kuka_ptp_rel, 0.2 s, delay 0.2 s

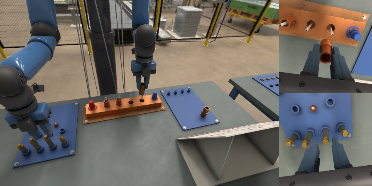R joints 4 22 74 0 -96 -4, 570 -247 103, 0 0 -100, -1 100 0, 28. L joints -12 2 110 -1 -112 12, 432 144 150, 0 1 -100, -1 100 1, 24. Torso joints 845. Base. Camera 912 -15 539, -72 22 -65, 25 97 5

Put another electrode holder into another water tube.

L: PTP_REL {A1 -0.63, A2 -0.17, A3 -0.17, A4 -0.01, A5 0.34, A6 0.63}
L: GRIP(12.6)
